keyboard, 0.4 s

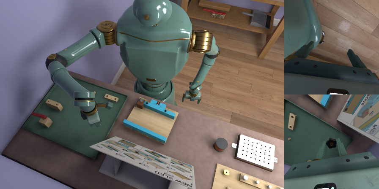R -239 893 415, 3 100 1, 34 0 -94, 31. L 345 1455 839, 0 100 0, 99 0 -17, 110. Base. Camera 1871, -3 85 53, 100 3 0

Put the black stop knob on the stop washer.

R> d57 f4 w29 q36 x10
